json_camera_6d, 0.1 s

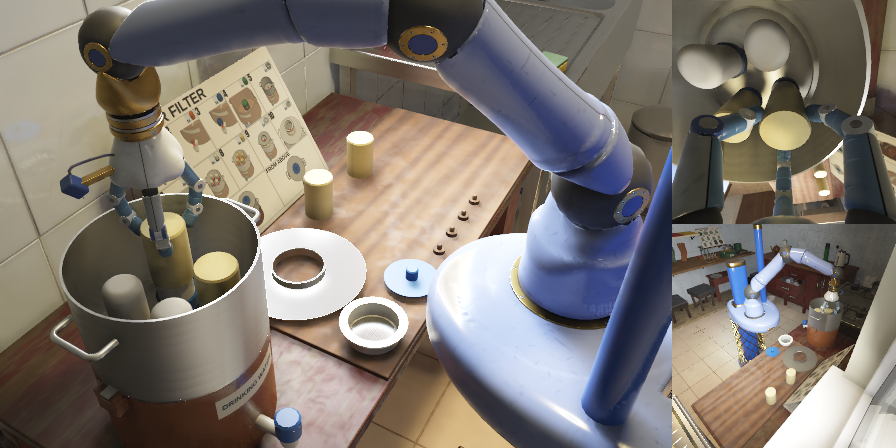R -221 8 831, 3 78 63, -24 -61 76, 52, tips 0 -33 146, 30 18 147, -29 16 146. Base. Camera 805, -1 -79 -62
{"arm": {"position": [-0.221, 0.008, 0.831], "rotation": [-0.971, 0.172, -0.167, -0.238, -0.608, 0.758], "gripper": 0.052, "thumb": [0.000, -0.033, 0.146], "index": [0.030, 0.018, 0.147], "middle": [-0.029, 0.016, 0.146]}, "base": [0.000, 0.000, 0.000]}

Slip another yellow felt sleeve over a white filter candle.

{"arm": {"position": [-0.220, 0.019, 0.840], "rotation": [-0.971, 0.174, -0.165, -0.237, -0.606, 0.759], "gripper": 0.037, "thumb": [0.000, -0.024, 0.144], "index": [0.017, 0.010, 0.143], "middle": [-0.019, 0.011, 0.143]}, "base": [0.000, 0.000, 0.000]}
